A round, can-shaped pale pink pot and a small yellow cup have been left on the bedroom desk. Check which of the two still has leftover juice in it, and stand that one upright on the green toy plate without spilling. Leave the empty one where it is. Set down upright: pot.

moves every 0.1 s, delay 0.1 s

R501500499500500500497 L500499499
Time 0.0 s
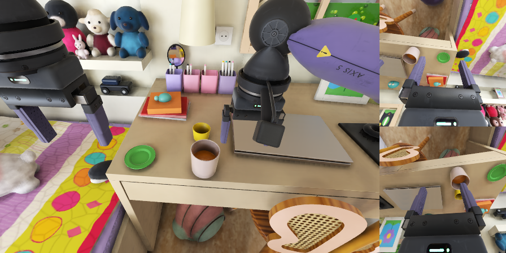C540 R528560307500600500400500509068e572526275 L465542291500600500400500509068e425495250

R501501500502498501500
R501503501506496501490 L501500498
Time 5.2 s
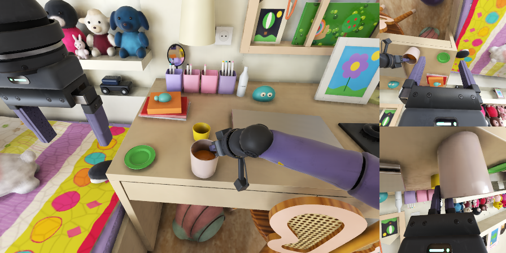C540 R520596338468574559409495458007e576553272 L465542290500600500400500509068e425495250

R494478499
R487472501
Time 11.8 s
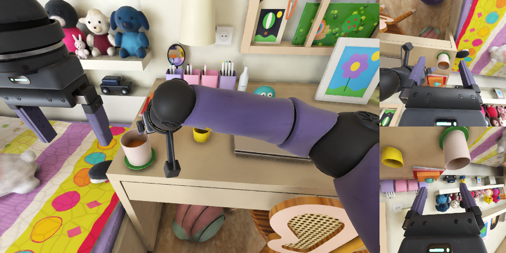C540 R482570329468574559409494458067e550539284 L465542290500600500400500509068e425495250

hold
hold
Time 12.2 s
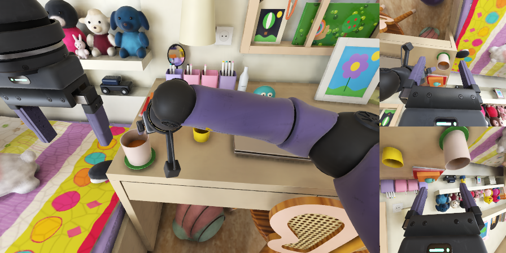C540 R482570329468574559409494458067e550539284 L465542290500600500400500509068e425495250

hold
hold
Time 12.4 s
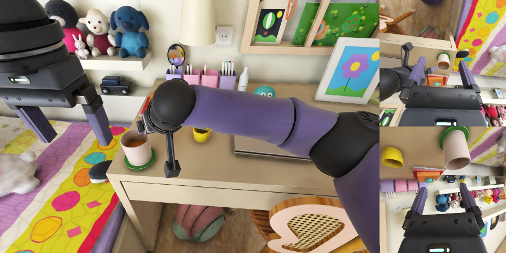C540 R482570329468574559409494458067e550539284 L465542290500600500400500509068e425495250

done
